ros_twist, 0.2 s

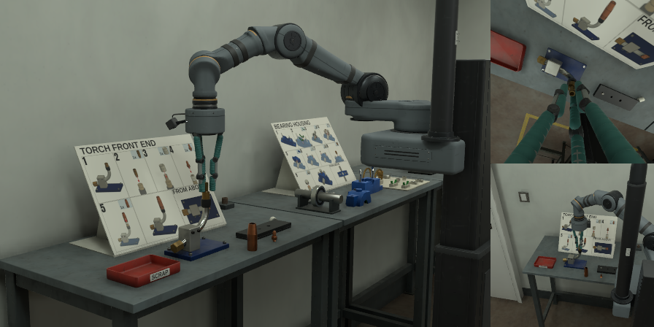R 444 448 1015, 0 0 -100, 92 -39 0, 19. Base. Camera -574 1620 1306, 60 -79 -15, -80 -61 0

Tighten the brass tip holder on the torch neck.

twist: {linear: {x: 0.000, y: 0.000, z: 0.000}, angular: {x: 0.00, y: 0.00, z: 2.01}}
gripper: {position: 0.019}
cmd_vel: {linear: {x: 0.000, y: 0.000}, angular: {z: 0.00}}
